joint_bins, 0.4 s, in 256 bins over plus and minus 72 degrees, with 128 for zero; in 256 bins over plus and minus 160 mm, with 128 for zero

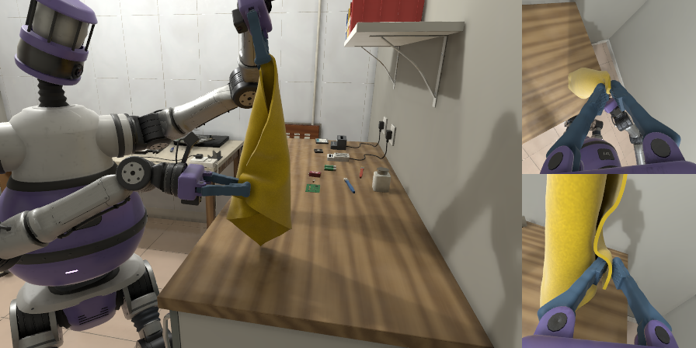R joints 64 -14 -57 73 -157 35 25, 576 275 1102, 58 81 -11, 81 -58 0, 2. L joints 123 45 -69 70 92 -105 73, 547 338 1341, 55 -18 -81, 53 -67 51, 3. Torso joints 188. Camera 1106 -39 1340, -79 53 -32, 55 83 1

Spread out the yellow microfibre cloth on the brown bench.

140 133 124 135 141 146 135 0 124 129 124 126 125 135 63 15 129
